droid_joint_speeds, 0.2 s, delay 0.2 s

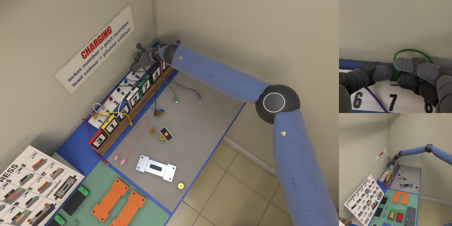R joints 21 102 -57 55 -22 18 -153, 463 -1299 878, 49 -43 -76, -70 -72 -4, 5, tips 0 -17 159, 15 7 162, -15 14 161. Torso joints 596. Base. Camera 427 -610 1880, -8 -35 -94, -98 19 1

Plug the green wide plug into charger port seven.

[0.01, -0.05, -0.01, -0.14, 0.03, 0.22, 0.01, 1.00, 0.000, 0.000, 0.000, 0.000, 0.000, 0.000, 0.000, 0.000, 0.000, 0.000, 0.000, 0.000, 0.00]
